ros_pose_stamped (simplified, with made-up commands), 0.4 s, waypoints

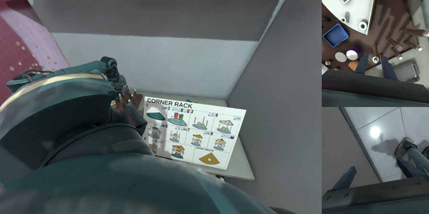R 32 -377 443, 1 -3 -100, -53 85 -3, 110. L 209 654 931, 0 0 -100, 100 -2 0, 36. Base. Head 52 46. Camera 79 63 1383, 43 55 -72, 78 -62 0
right_pose: {position: {x: 0.0321, y: -0.3766, z: 0.4432}, orientation: {x: -0.274, y: 0.962, z: -0.015, w: 0.002}}
right_gripper: {position: 0.1100}
left_pose: {position: {x: 0.2087, y: 0.6538, z: 0.9313}, orientation: {x: -0.712, y: -0.702, z: -0.001, w: 0.003}}
left_gripper: {position: 0.0360}
base: {forward: 0.0000, left: 0.0000, turn_left: 0.000}
head: {pan: 0.901, tilt: 0.801}

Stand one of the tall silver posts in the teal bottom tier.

right_pose: {position: {x: 0.0321, y: -0.3768, z: 0.4432}, orientation: {x: -0.274, y: 0.962, z: -0.015, w: 0.002}}
left_pose: {position: {x: 0.2084, y: 0.6537, z: 0.9028}, orientation: {x: -0.712, y: -0.702, z: -0.002, w: 0.002}}
base: {forward: 0.0001, left: 0.0000, turn_left: 0.000}
